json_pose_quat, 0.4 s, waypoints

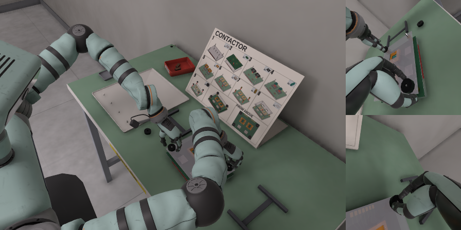R 624 -150 923, 1 0 -100, 58 -81 0, 5, tips 15 27 103, 13 52 105, 5 38 53. L 503 17 916, 0 0 -100, -51 86 0, 22, tips 13 -15 104, 13 -64 105, 5 -36 62. Base. Camera 211 -488 1647, 36 61 -70, 86 -51 0
{"right": {"position": [0.624, -0.150, 0.923], "rotation": [0.000, -0.952, -0.306, -0.003], "gripper": 0.005, "thumb": [0.015, 0.027, 0.103], "index": [0.013, 0.052, 0.105], "middle": [0.005, 0.038, 0.053]}, "left": {"position": [0.503, 0.017, 0.916], "rotation": [0.002, 0.266, -0.964, -0.001], "gripper": 0.022, "thumb": [0.013, -0.015, 0.104], "index": [0.013, -0.064, 0.105], "middle": [0.005, -0.036, 0.062]}, "base": [0.000, 0.000, 0.000]}

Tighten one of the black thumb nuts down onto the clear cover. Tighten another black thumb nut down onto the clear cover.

{"right": {"position": [0.623, -0.150, 0.919], "rotation": [0.000, -0.953, -0.304, -0.002], "gripper": 0.000, "thumb": [0.015, 0.042, 0.098], "index": [0.016, 0.036, 0.099], "middle": [0.005, 0.037, 0.053]}, "left": {"position": [0.504, 0.016, 0.918], "rotation": [0.000, 0.410, -0.912, 0.003], "gripper": 0.023}}
